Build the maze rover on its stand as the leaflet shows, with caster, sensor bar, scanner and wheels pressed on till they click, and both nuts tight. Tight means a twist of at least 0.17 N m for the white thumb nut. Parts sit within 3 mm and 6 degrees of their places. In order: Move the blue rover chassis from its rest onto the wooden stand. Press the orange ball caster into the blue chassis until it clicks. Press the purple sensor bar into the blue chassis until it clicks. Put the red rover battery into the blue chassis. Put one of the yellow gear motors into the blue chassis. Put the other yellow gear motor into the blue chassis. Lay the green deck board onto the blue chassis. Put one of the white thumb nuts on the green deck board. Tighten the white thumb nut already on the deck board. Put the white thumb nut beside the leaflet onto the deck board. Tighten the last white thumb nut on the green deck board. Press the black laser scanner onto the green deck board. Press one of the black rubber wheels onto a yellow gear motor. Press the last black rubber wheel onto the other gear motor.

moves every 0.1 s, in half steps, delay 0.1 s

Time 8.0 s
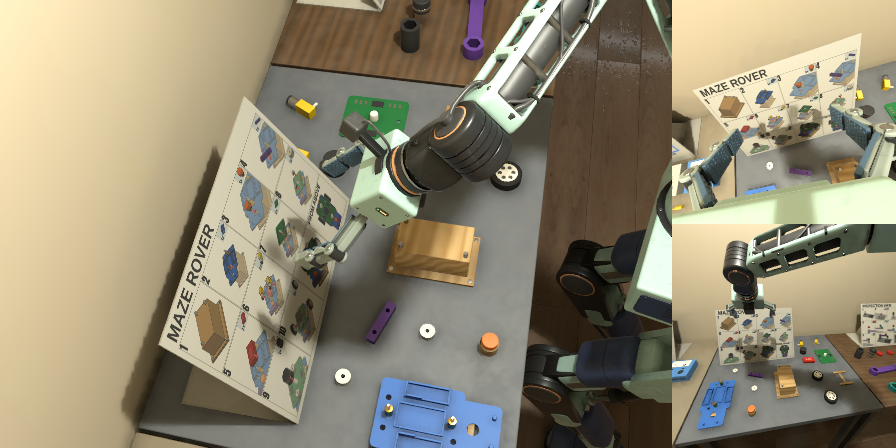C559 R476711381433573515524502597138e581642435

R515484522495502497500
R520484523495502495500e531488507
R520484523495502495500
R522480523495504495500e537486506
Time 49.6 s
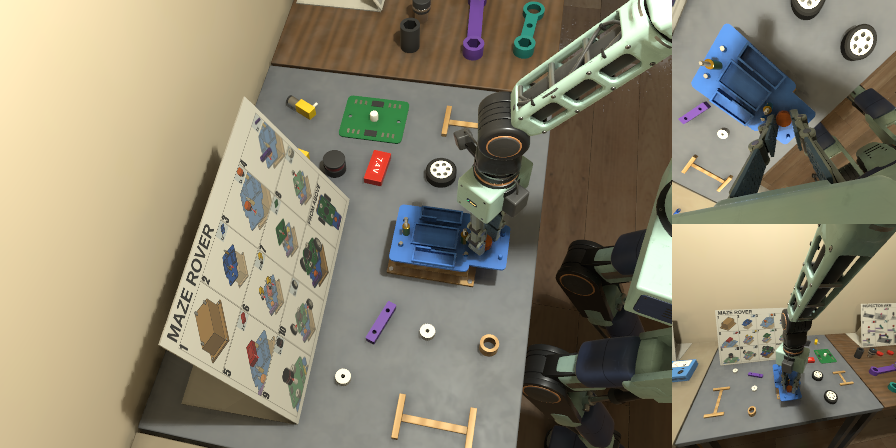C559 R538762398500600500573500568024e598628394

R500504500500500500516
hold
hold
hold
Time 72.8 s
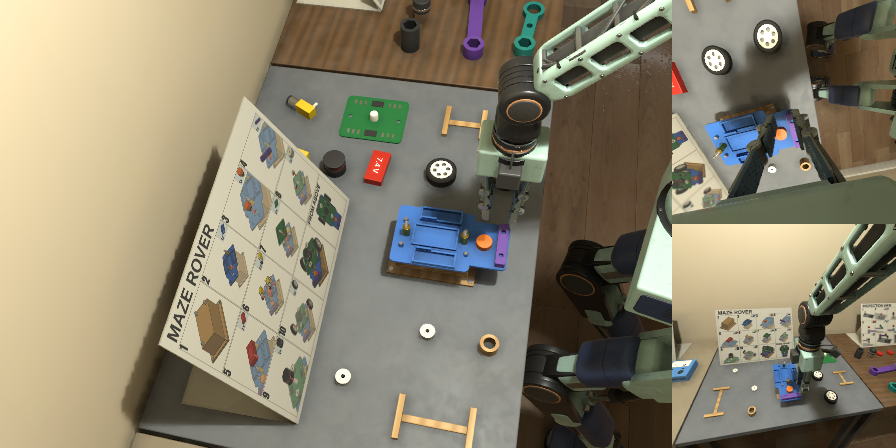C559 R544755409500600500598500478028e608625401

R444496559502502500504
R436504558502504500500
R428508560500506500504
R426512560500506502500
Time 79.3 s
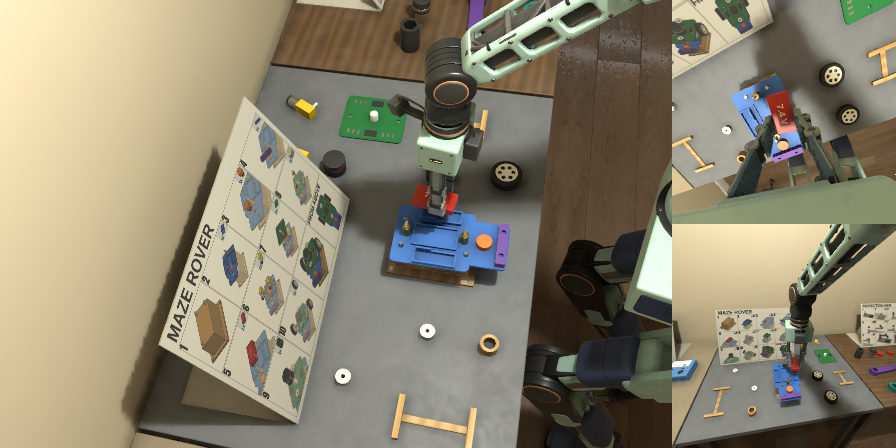C559 R522750411500600500534500594033e594629408

R500508458500482500500
R500508464500484500500
R501514480
R499520494
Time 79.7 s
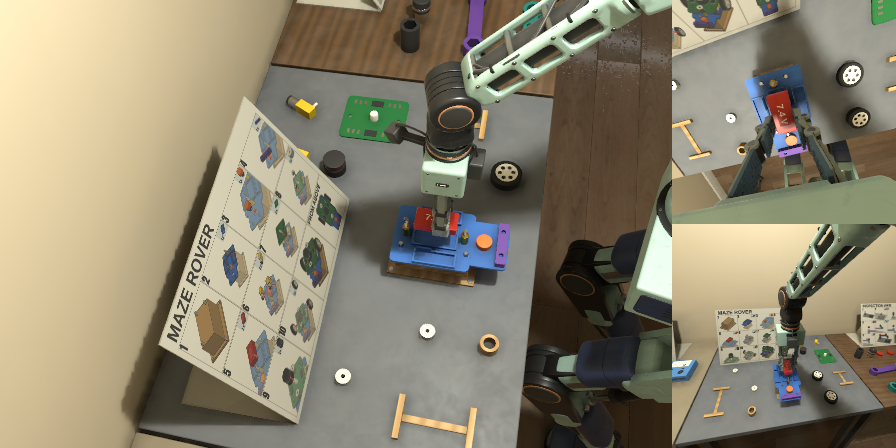C559 R522752402500600500522500597033e593629406

R500524500500498500500
R500524500
R500524500
R500520500e487506510
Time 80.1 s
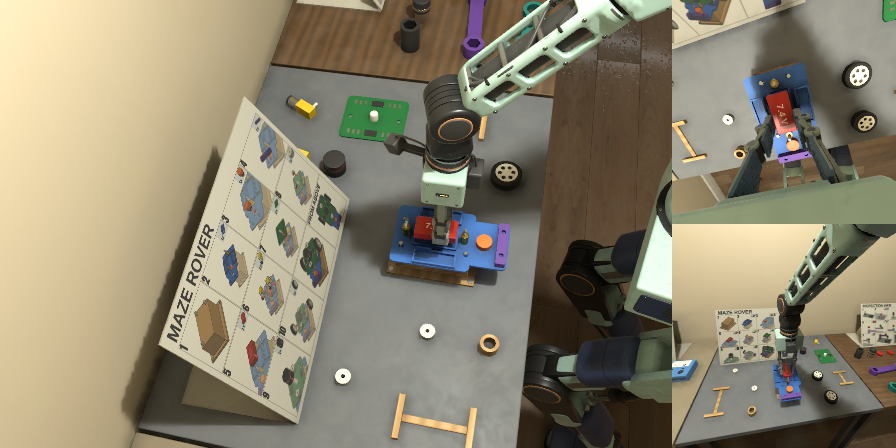C559 R521758402500600500522500598033e588631407

hold
R500502502
hold
hold
R500502500
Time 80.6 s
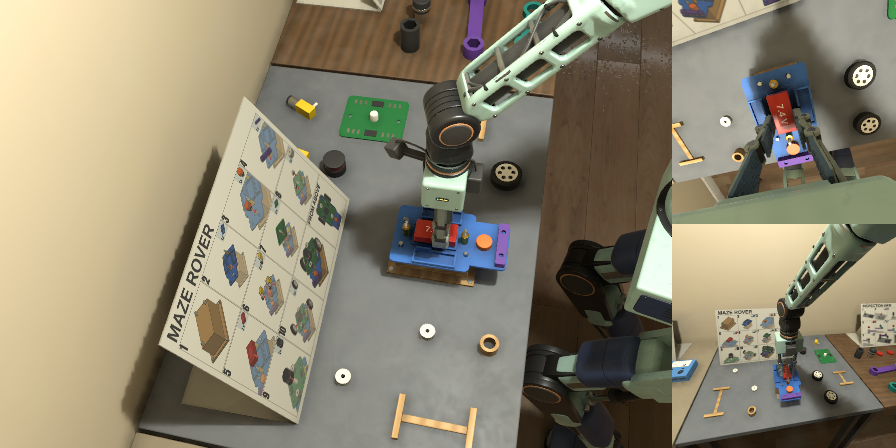C559 R522760402500600500522500598033e588631408

R500504500
R500504500
R500504500500502500500
R500504500
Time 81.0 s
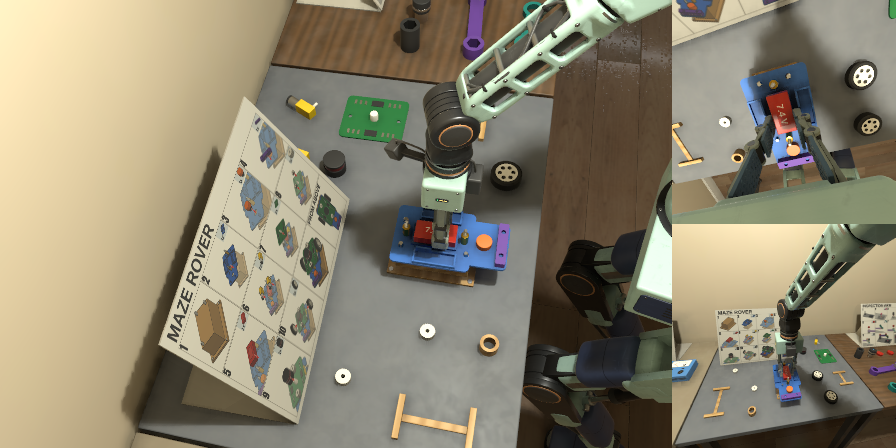C559 R522760402500600500522500598033e587632408

R500506500
R500506500
R500506500
hold
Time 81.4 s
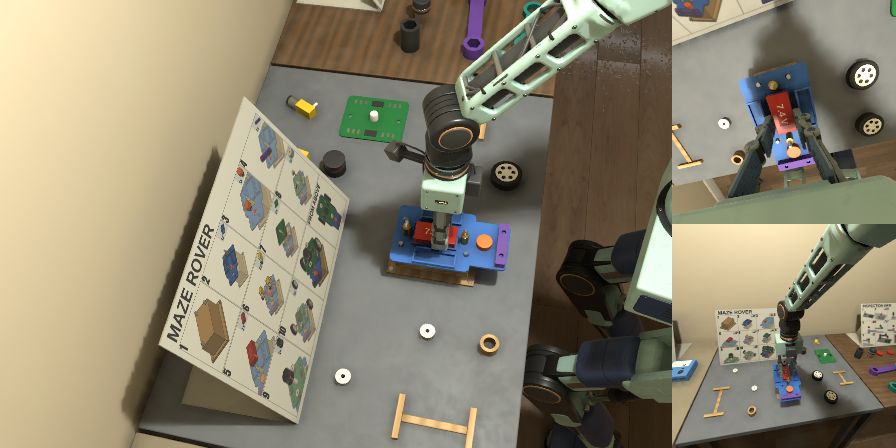C559 R522761402500600500522500597033e586632409

hold
hold
R500500502500500500514
R500500502500500500509
hold
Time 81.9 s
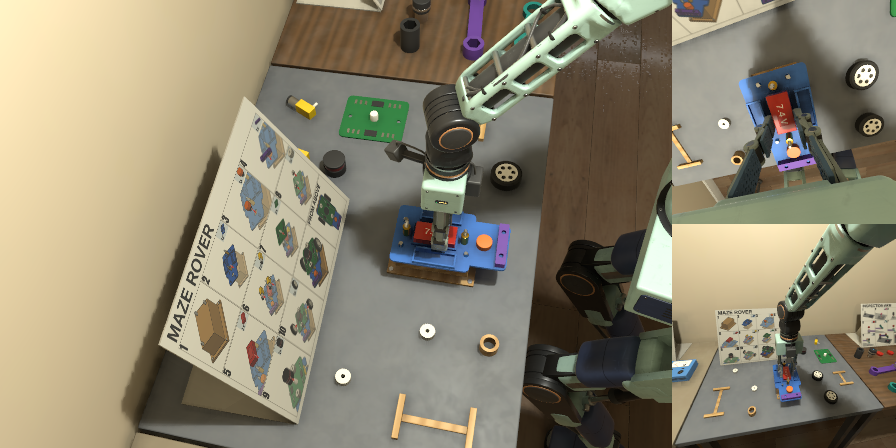C559 R522761402500600500522500597042e586632409

hold
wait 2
R500486500
R500472498500500500505
R502468498500502500500
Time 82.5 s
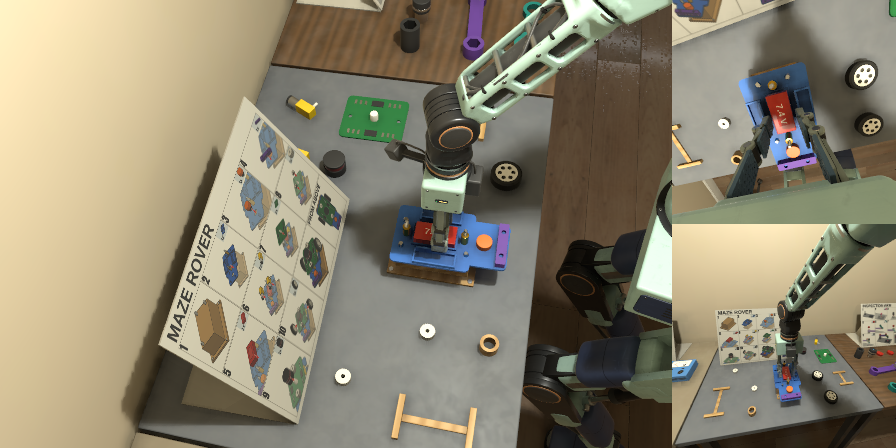C559 R522759402500600500522500597042e588631408

R500472500500506500508
R500476500500510500500
R500478500500514500506
R502480498500516498500
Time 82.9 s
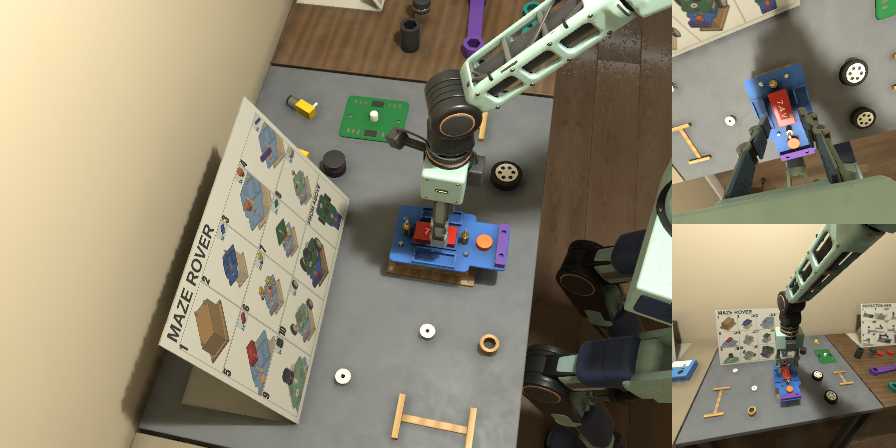C559 R522754402500600500527500596051e591630407

R500480498500514500504
R500484500500512500500
R500488502500510500500
hold
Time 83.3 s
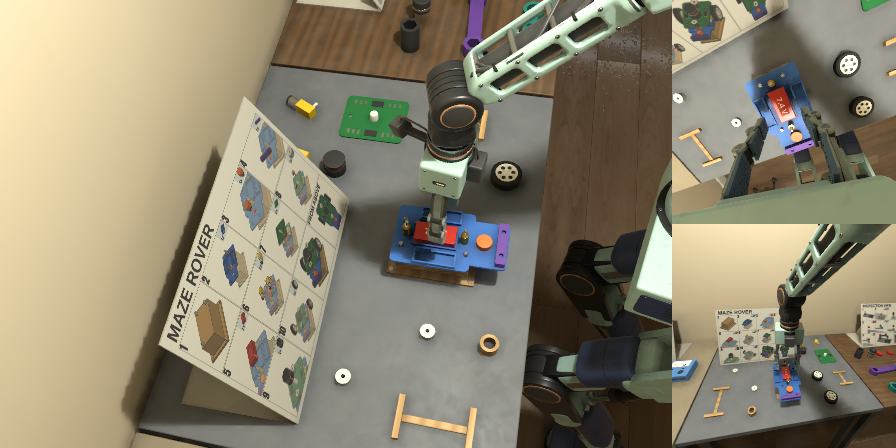C559 R522749402500600500538500593060e594629406

hold
hold
B504500500
B517500500
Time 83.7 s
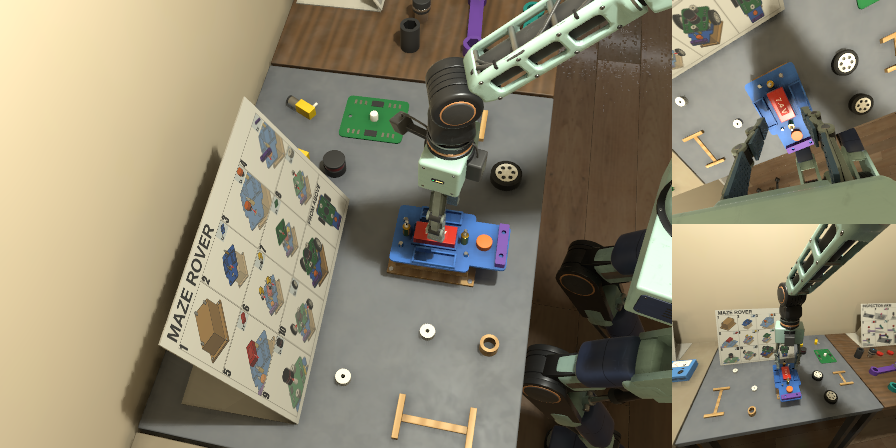C559 R522749402500600500539500592060e594629406

B531500500
B540500500
B537500500
B525500500
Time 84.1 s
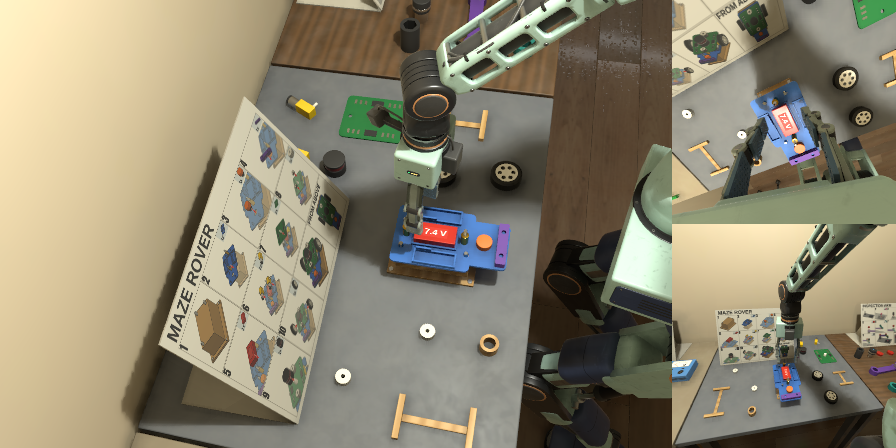C559 R509749408500600500539500592060e580629412

hold
hold
hold
hold
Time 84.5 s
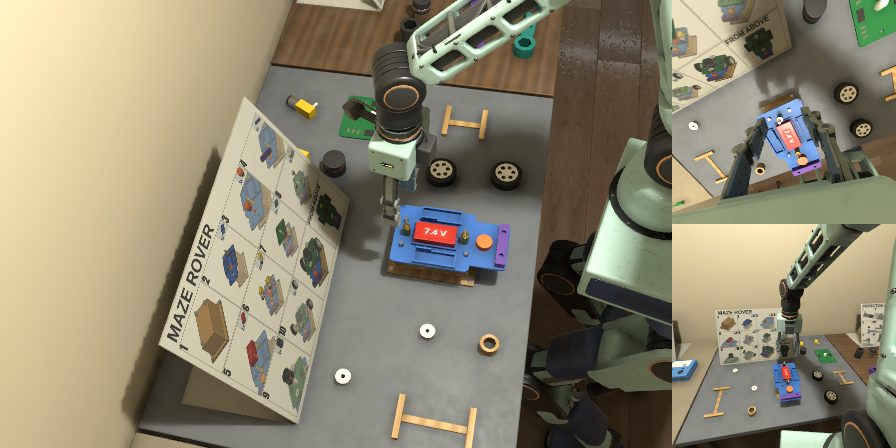C559 R506749410500600500539500592060e578629413

hold
hold
R496500513500492500504
R492502526500482500500
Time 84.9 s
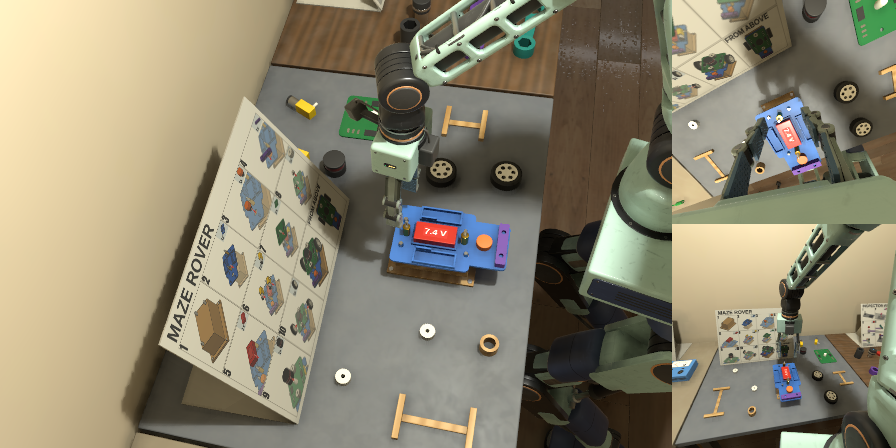C559 R506749410500600500538500592060e578629413

R492502538500476500500
R493502544500470500500
R493502546500468500500
R491502548500468500505
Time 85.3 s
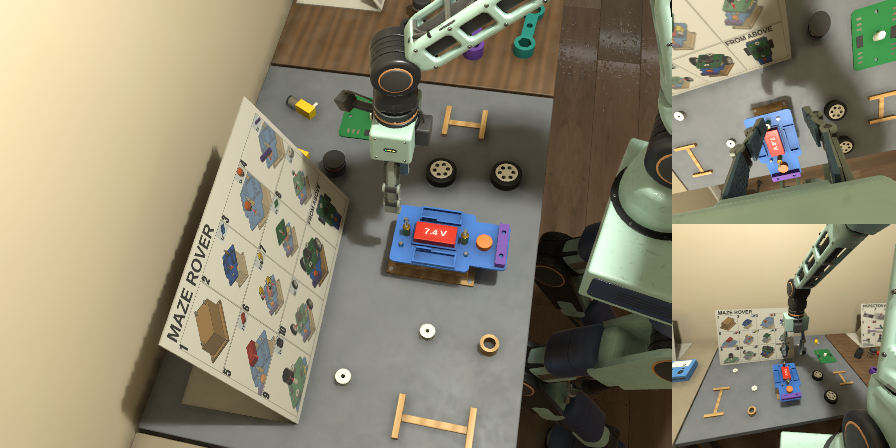C559 R504749418500600500519500598064e577630416

R491504550500468500500
R489506550502468500500
R487504548502466502500
R489504546500466500505
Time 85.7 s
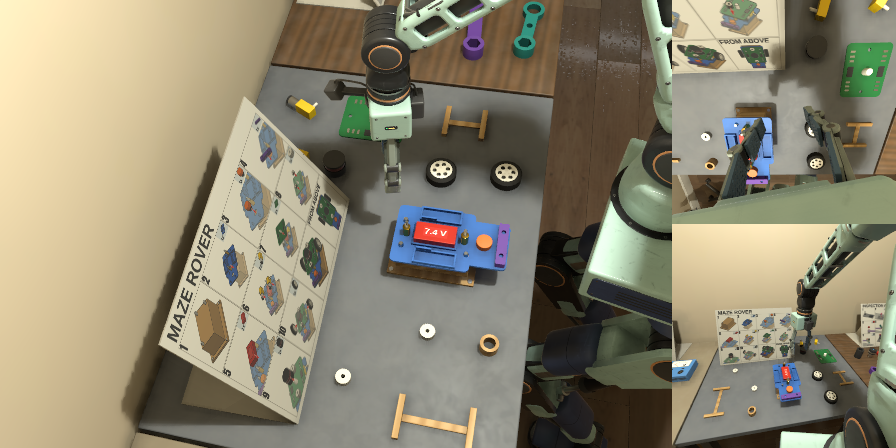C559 R501751430500600500490500600069e574631422

R489502548500468500500
R487502548500468500500
R479504546500468502500
R470510541499468504503
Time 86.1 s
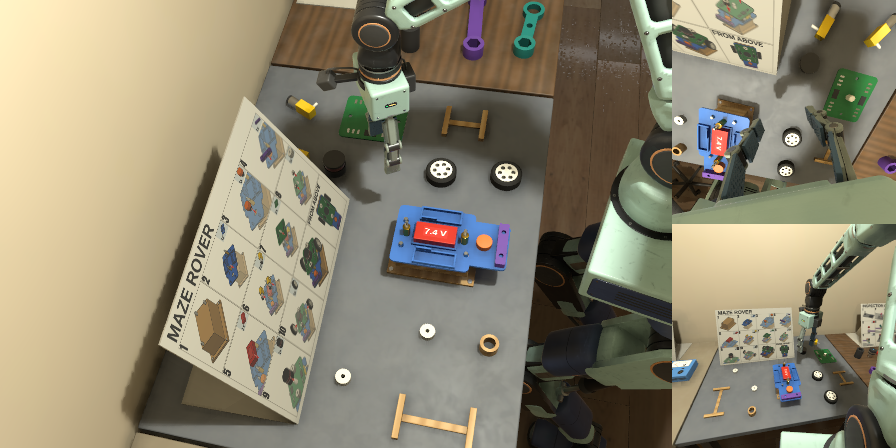C559 R498751441500600499466501594074e571634428

R461512536495468505500
R456512533495468507500
R454514531495468507500
R456512533495468507503
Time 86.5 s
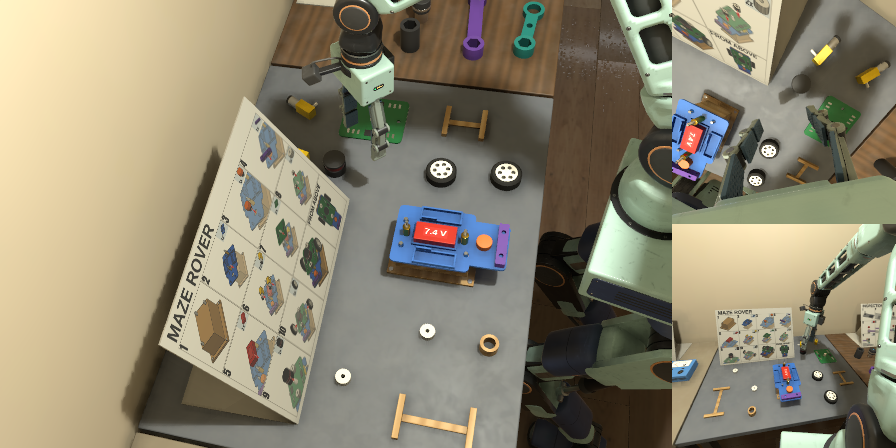C559 R489754449497600495443503582077e565640436

R455512535493470507500
R454512533493470507500
R454514531495470507500
R456514527495470507500
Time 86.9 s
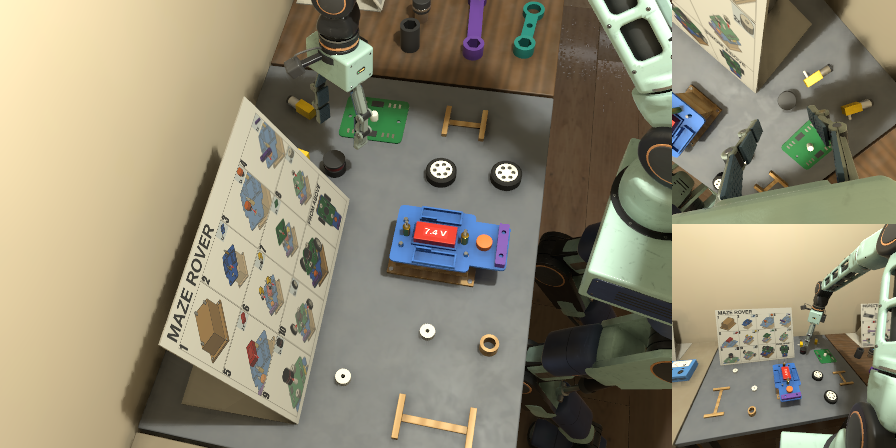C559 R480756455495599489427504568080e561646444

R457518521497476505500
R456522515499482504504
R451528508499484504500
R449532508499486506500
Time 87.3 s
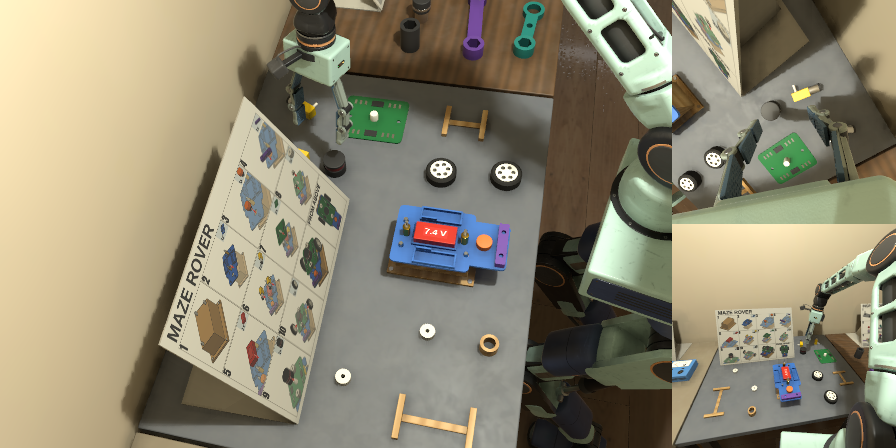C559 R470760459494599485416503554084e554655450

R450532506501490504497
R454528505501490504500
R464522505501492504500
R476514504
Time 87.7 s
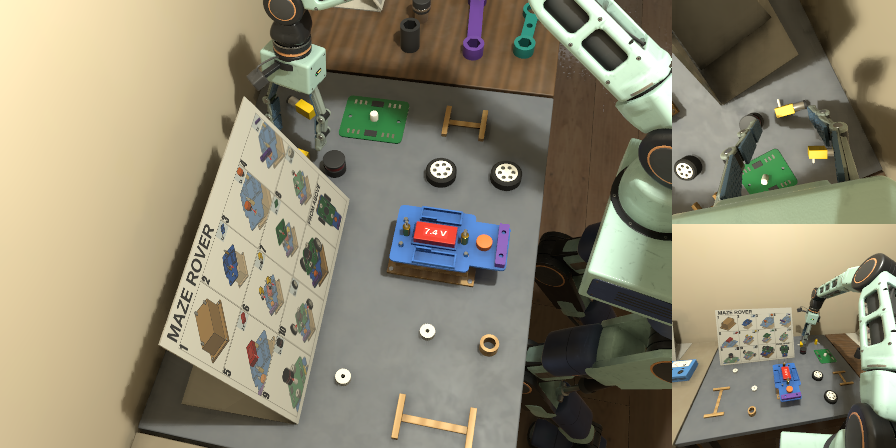C559 R460767461493598484411501546081e545666453

hold
hold
R500500500
R500500500500498500500
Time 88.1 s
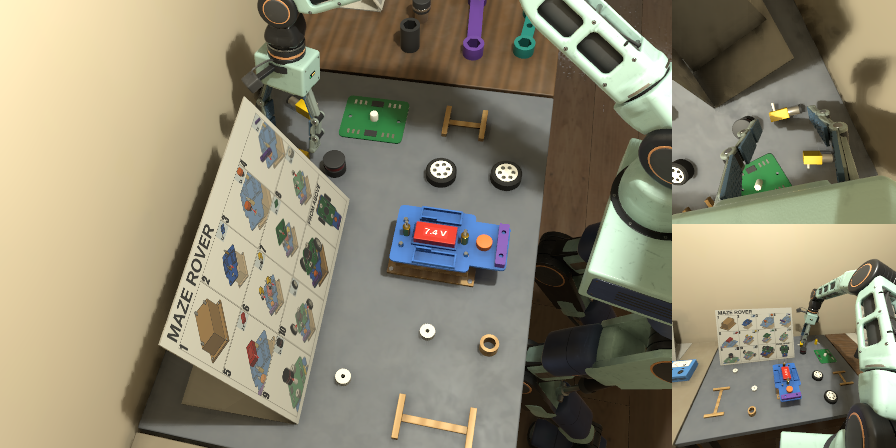C559 R457768461492598484411500546081e543669453

hold
hold
R498510498
R497518496
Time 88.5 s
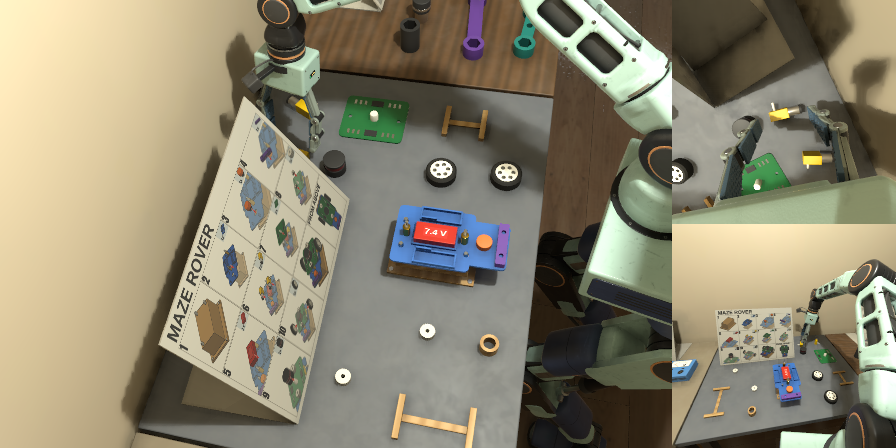C559 R457768461492598484411500545081e543670453

R497522496
R497520496
R497520496
R497520496
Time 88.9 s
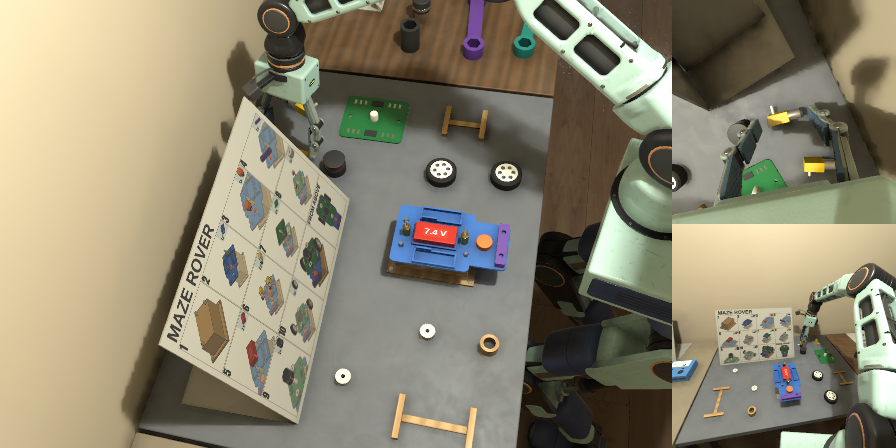C559 R457774460493598484411501545081e541672453

R500518498
R500516498
R498510498
hold
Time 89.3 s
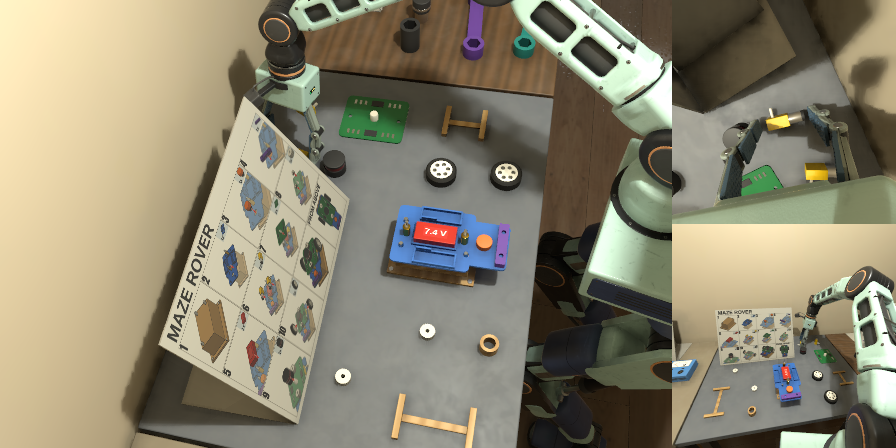C559 R456777459493598484411501545081e540674453

hold
R500498500500502502472
hold
R502500500500500500500
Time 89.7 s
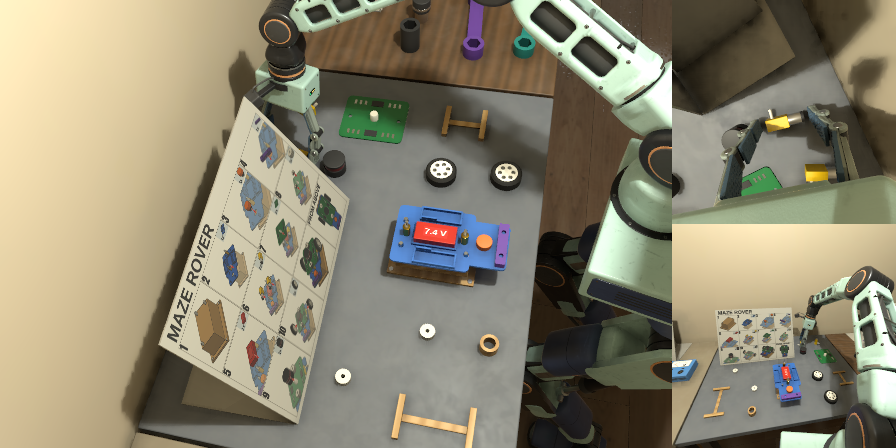C559 R456777459492598484411500546073e541673453

hold
R500500500
hold
hold
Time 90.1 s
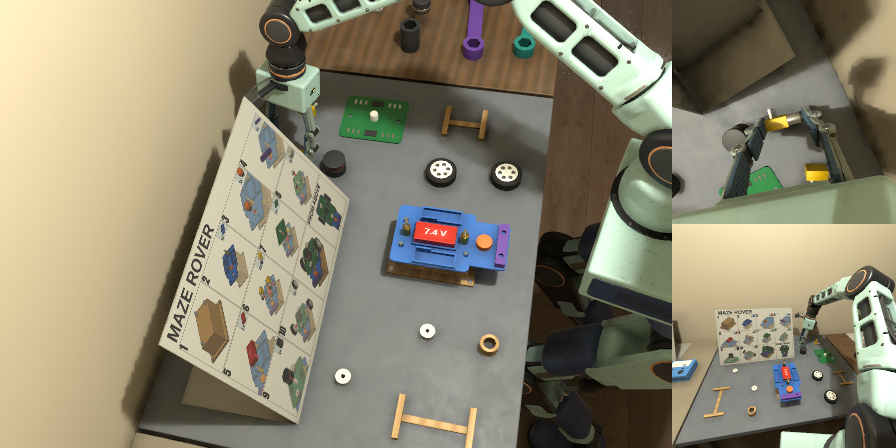C559 R456777459492598484411500546062e541673453

hold
R500482502
R503464506
R509454509500504500500
R517458507500508500500
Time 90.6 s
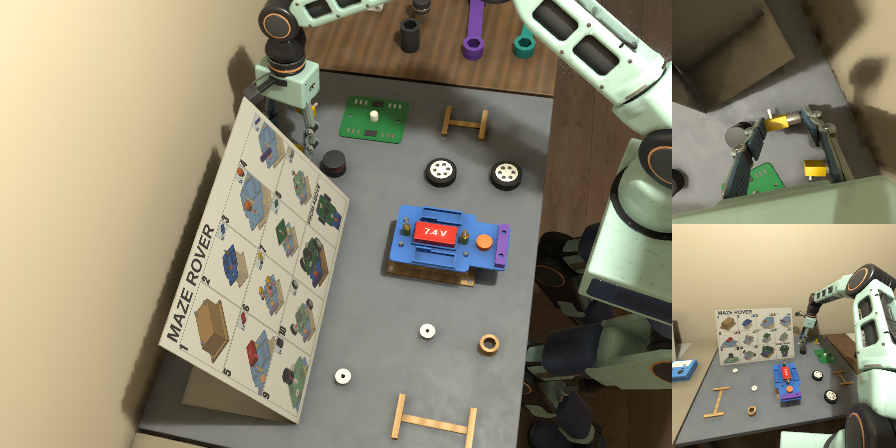C559 R457773460492598484411500546061e542671453

R530456510500516500500
R540452512500524498500
R544454511500530498500
R541462506500534498500
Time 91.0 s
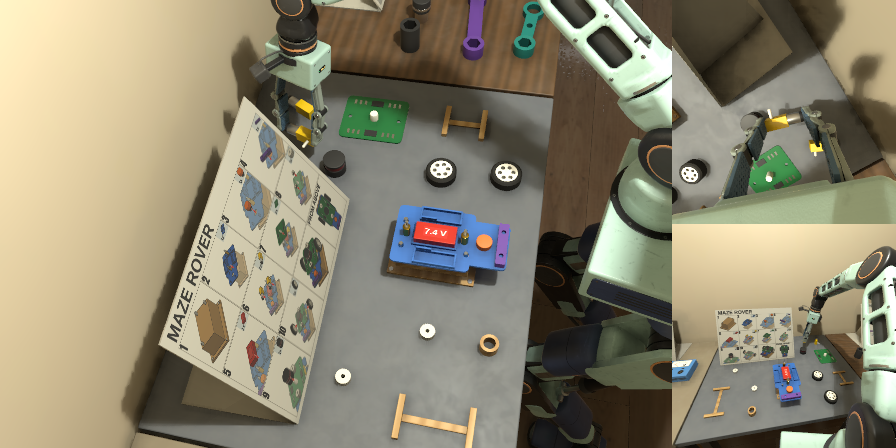C559 R464762463489598486419500559061e551658451

R536474499500536500500
R529488493500534500500
R527496490500534498500
R524496488498534498500
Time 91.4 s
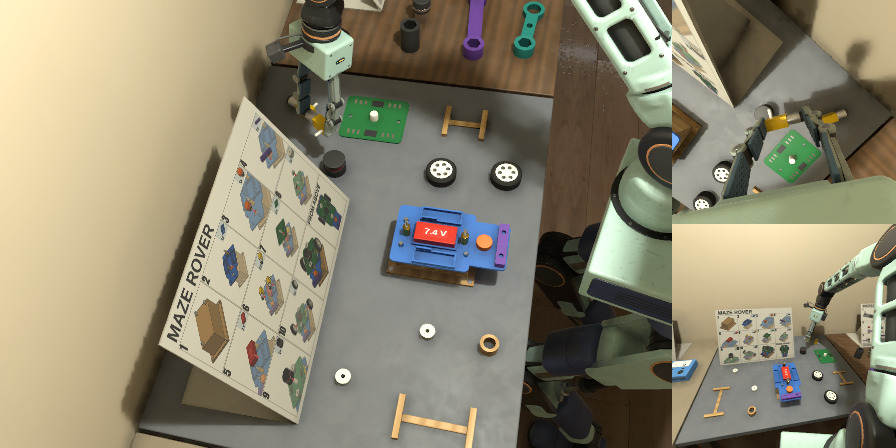C559 R472757462486598489438499578061e558649447

R523494488500534500500
R523494488500534500500
R523494488500534498500
R525494490500534498500
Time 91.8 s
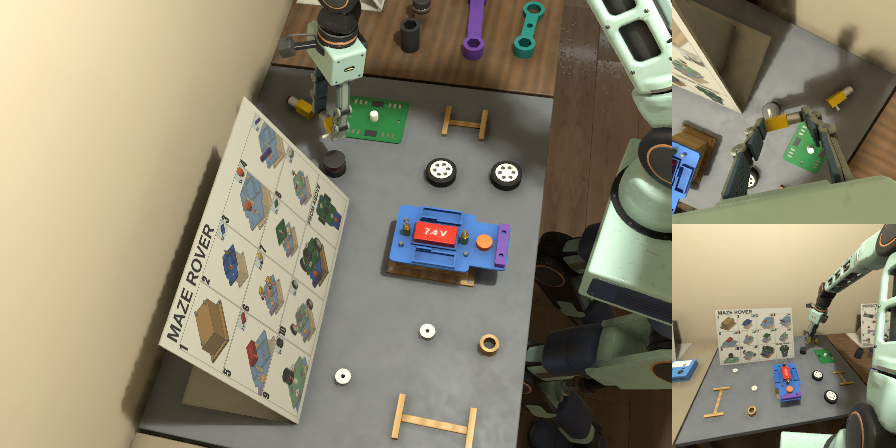C559 R477756459484598493461500592061e562644441

R525494490500534500500
R524494488500534500500
R524494488500534500500
R524494488500534498500
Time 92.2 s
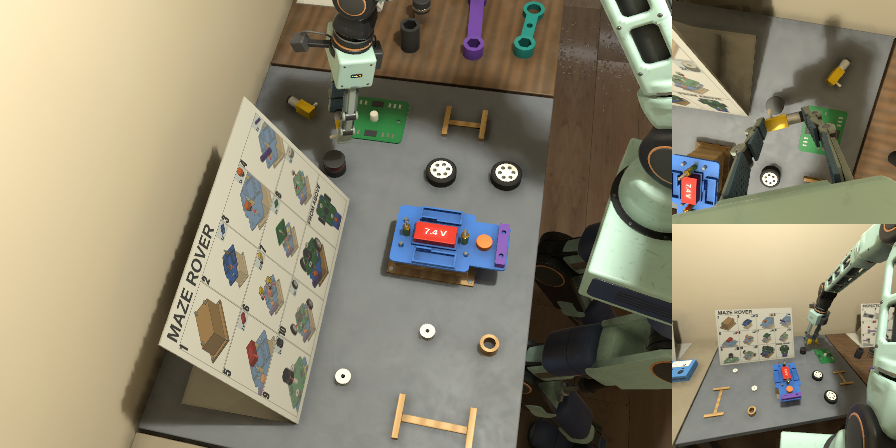C559 R482755457483598497486500599061e566639435

R525494490500534498500
R525496490500534500500
R525496490500536500500
R524494488500536500500
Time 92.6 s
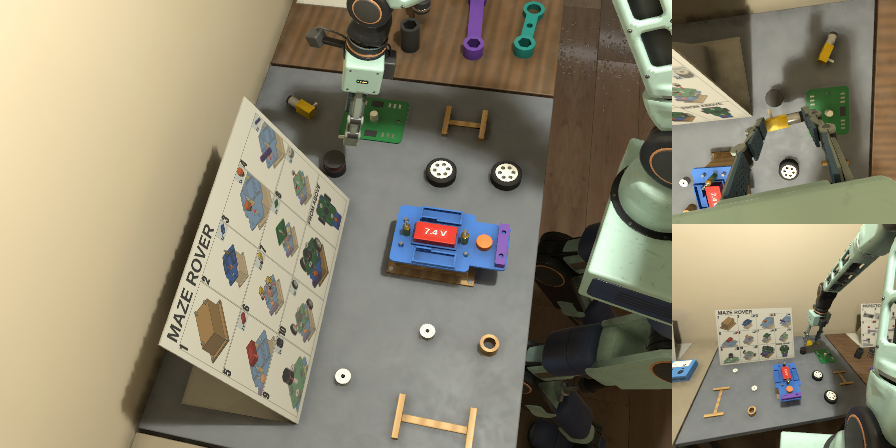C559 R487754455482598502513500599061e569635429

R524496482500534500500
R526498474500534498500
R526498470500534498500
R526498470500534500500
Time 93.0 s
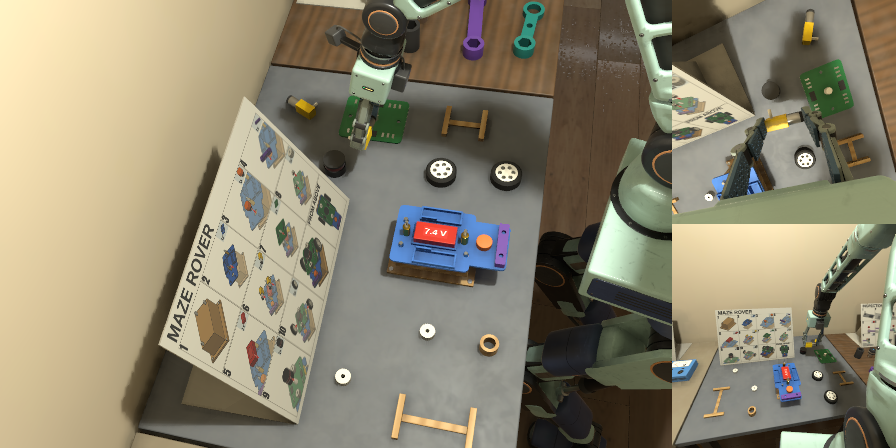C559 R492753451484598506536500593061e572633424

R526498470500534500500
R525498468500534498500
R525498468500536498500
R526498470500536500500
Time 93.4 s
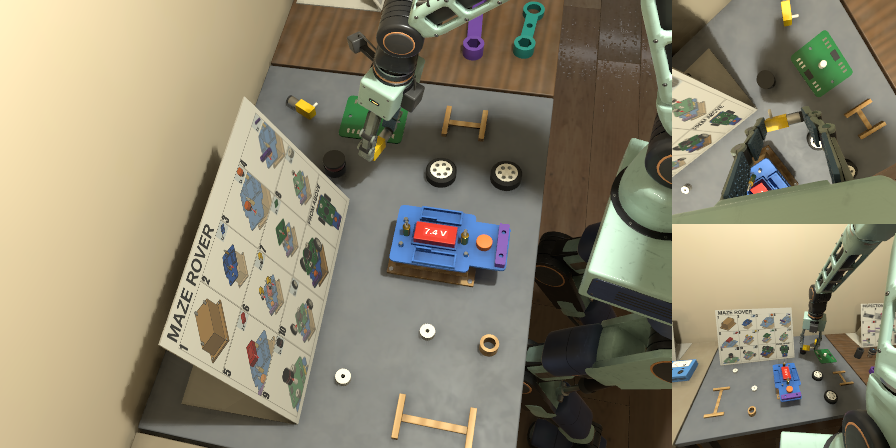C559 R498753444486598510559500581061e575630418

R525498468500534500500
R525498466500534498500
R523498468500534498500
R524496470500536500500
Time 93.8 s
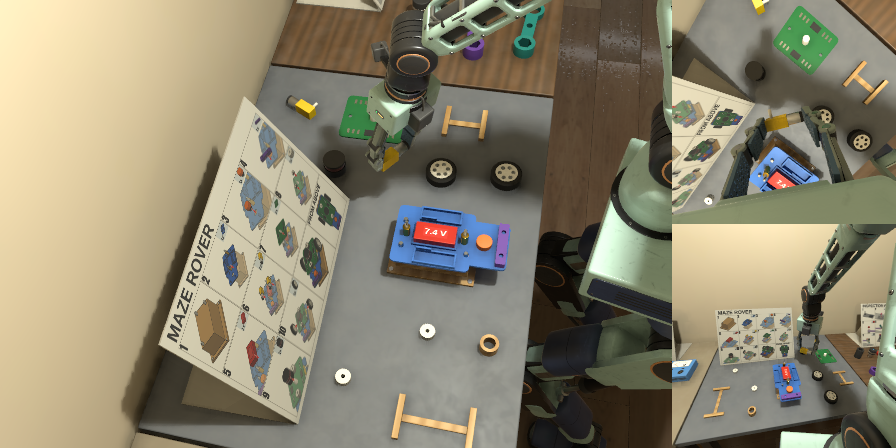C559 R504752436490598514580500559061e579628412

R525496468500536500500
R525500468500534500500
R525500468500534500500
R528500469498536498500
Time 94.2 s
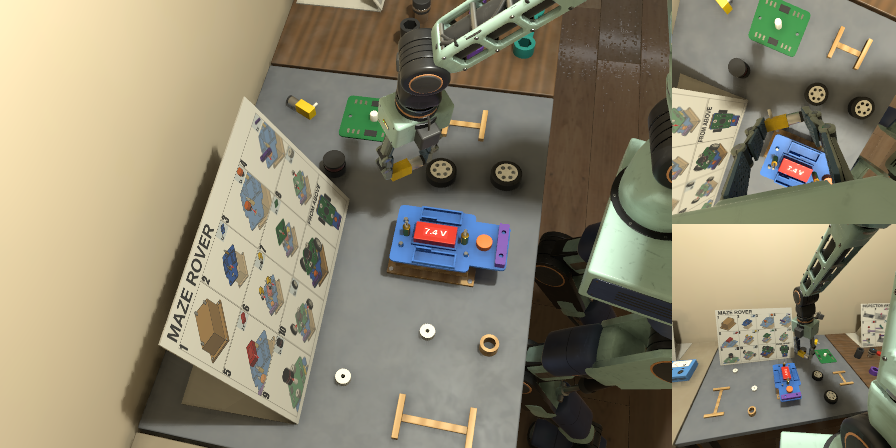C559 R509752430493598517592500539061e582628409

R526500470498534498500
R524500470500532500500
R520500475500528500500
R517502477500524500500
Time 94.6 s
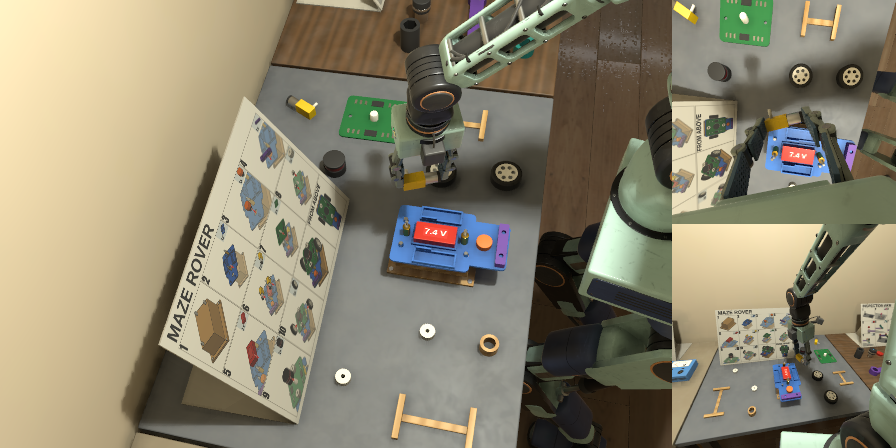C559 R515752423498598518599500511061e585627407

R515504479500520498500
R515506479500518500500
R513508478500520500500
R513506478500520500500
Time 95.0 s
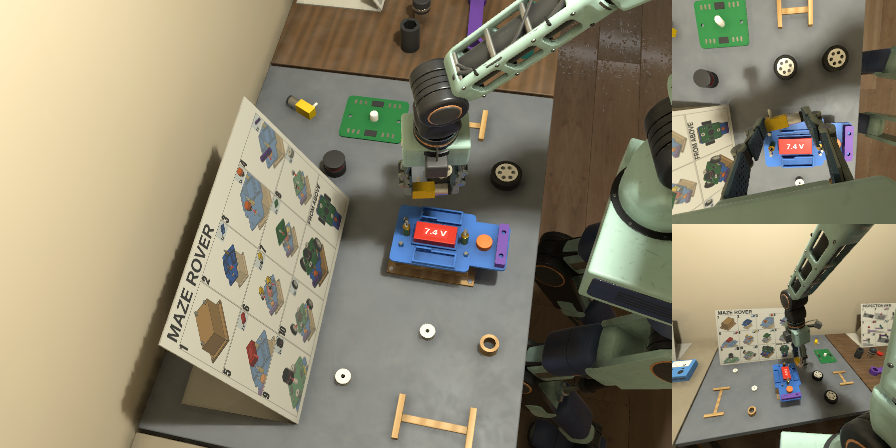C559 R518753418501598518600500495061e585627406

R513506480500518500500
R515508481500518500500
R510510484500514500500
R505514491498508500500
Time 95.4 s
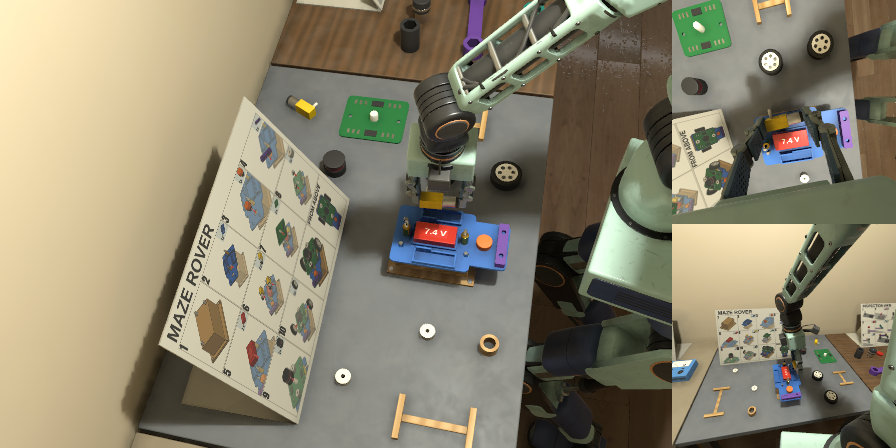C559 R521754414503598518598500482061e585627405

R501518496498504500500
R500520498
R500512500
hold
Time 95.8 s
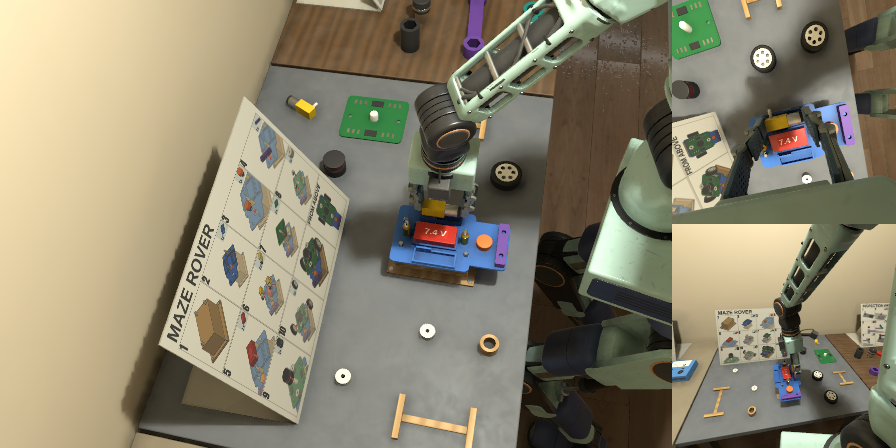C559 R522758413504598517597500478061e582627405

hold
hold
R500502500
hold
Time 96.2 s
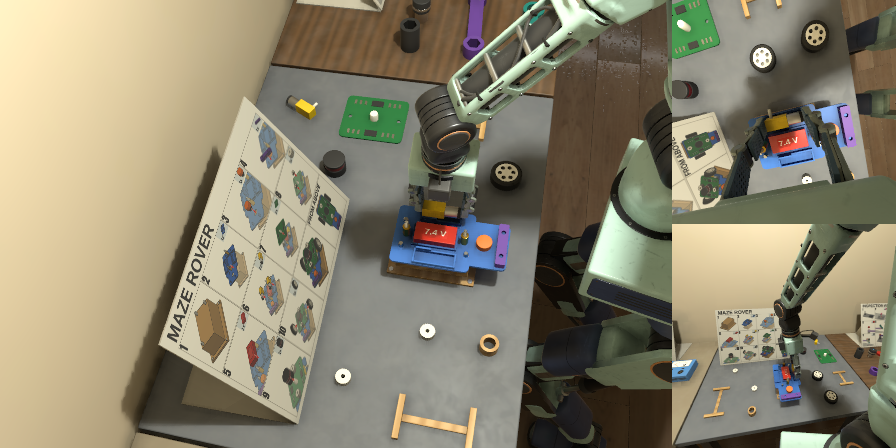C559 R522758413504598517598500478061e582627405

R500504502
R500504502
R500506500
R500506500
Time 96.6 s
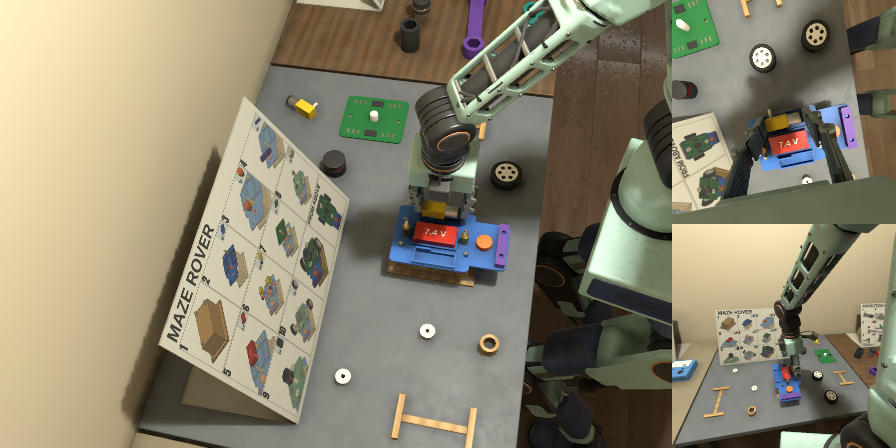C559 R522759413504598517598500478061e582628405

R500506500
R500506500
R500504500
R500504500
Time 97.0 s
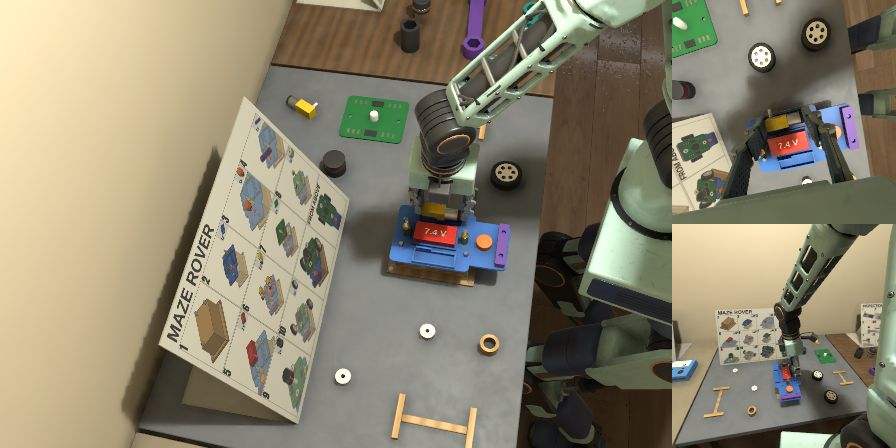C559 R522761413504598517597500478061e580628405

R500504500
R500506500
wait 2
R500502500
R500500500500500500514
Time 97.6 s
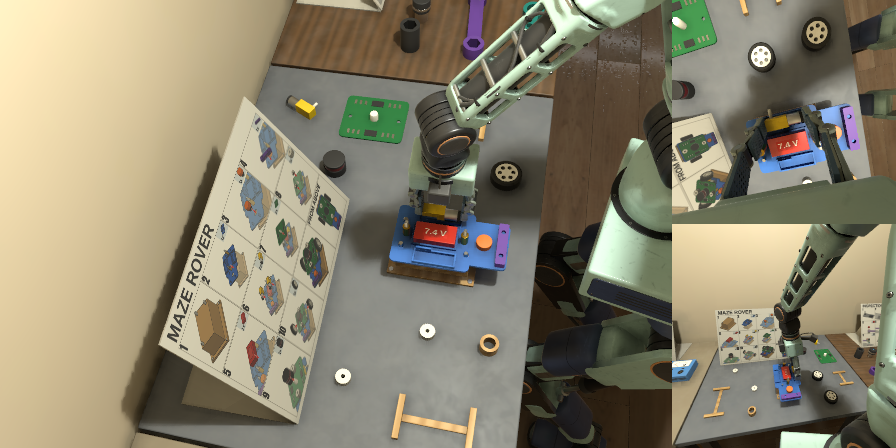C559 R522761413504598517598500478062e580628405

R500500500500500500510
hold
hold
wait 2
R498492500
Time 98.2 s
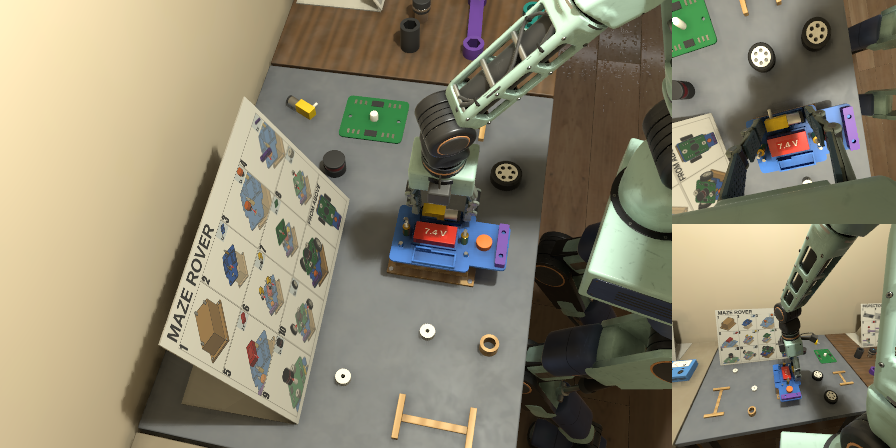C559 R522761413504598517598500478072e580628405

R498484500
R500480500
R502478500500500500504
R503478504
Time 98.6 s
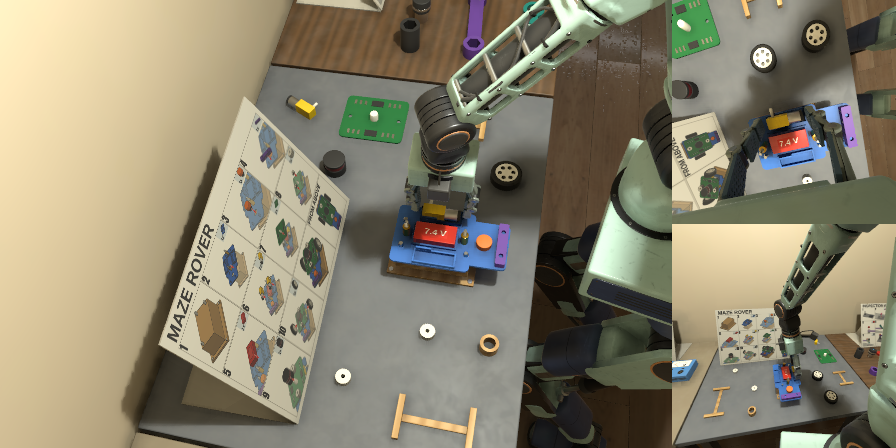C559 R522757413504598517598500478072e583627405

R503478510500500500507
R502478512
R502478512
R501486508
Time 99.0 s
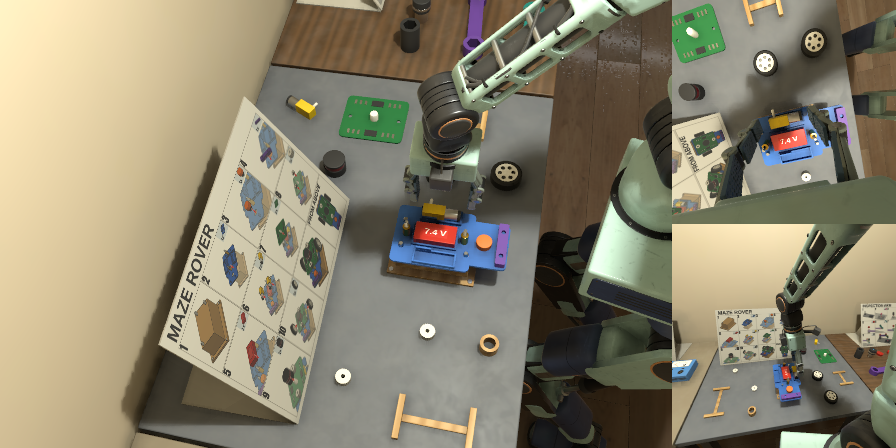C559 R522752415503598517598501478080e588626406

R500496502
hold
hold
R493500509500492498500
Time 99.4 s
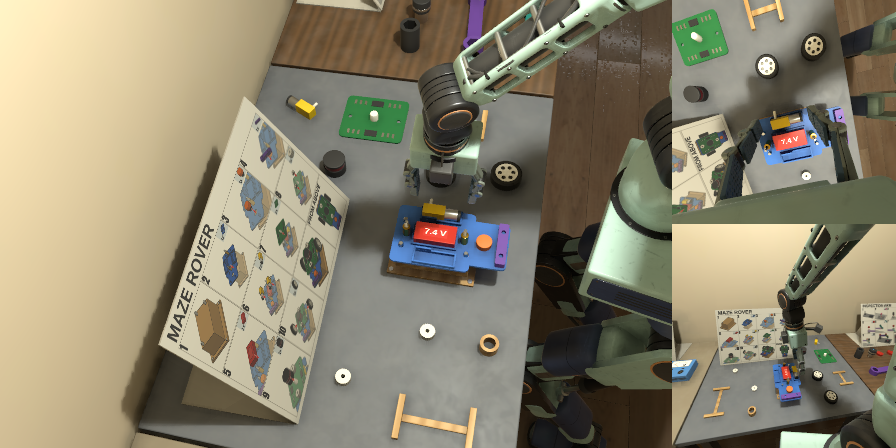C559 R522751415503598517598500478080e588626406

R485500519500482498500
R478498526500474500500
R476498530500470500500
R473498533500468500500
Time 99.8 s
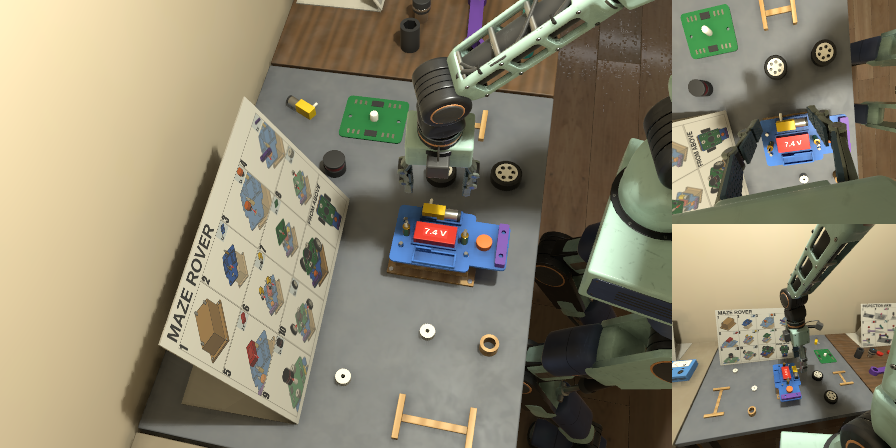C559 R519751420502598517600500493080e586626407

R471500533498468500500
R473500533498466500500
R475500532500466500500
R475500532500466500500
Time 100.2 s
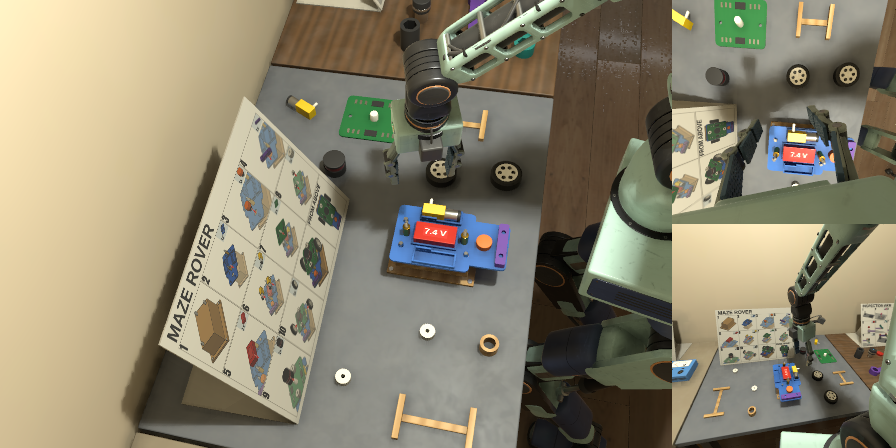C559 R513751427498599516598499518080e583627409

R475500532498468500500
R473500533498468500500
R473500533500466500500
R473498533500466502500
